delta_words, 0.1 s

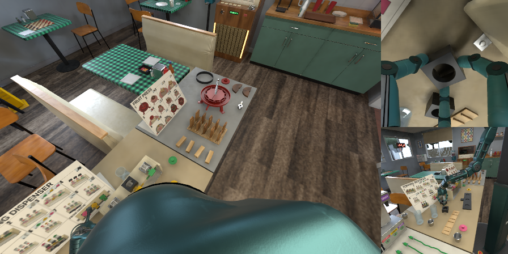R -455 892 -18, 0 100 0, 93 0 -36, 56, tips 0 -38 152, 27 16 151, -34 20 152. Base. Head -25 55. Camera 924, 0 82 57, 100 0 0

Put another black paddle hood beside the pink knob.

R up 12 close 14t500513497i493496498m514491496 B500500500
